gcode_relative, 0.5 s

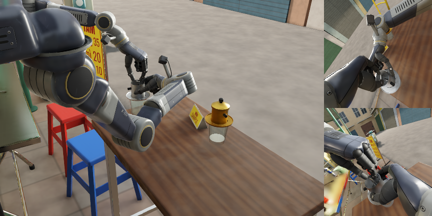R 530 133 936, -55 69 -47, 78 63 0, 49, tips 16 15 124, 24 79 126, 7 79 126, -10 43 56, -22 42 51. L 526 138 983, 0 1 -100, -64 77 1, 7, tips 15 -31 125, 16 -62 125, 6 -45 73, -10 -41 66, -21 -39 59. Base. Camera -131 -725 1437, 59 65 -48, 74 -67 0

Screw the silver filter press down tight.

T1 G91 G1 X0.0 Y-0.3 Z0.0 A0.0 B0.0 C0.0 S34.4
T2 G91 G1 X-0.4 Y-0.8 Z-0.2 A0.0 B0.2 C39.0 S6.8
T2 M100 (middle) 0.0 1.2 1.1
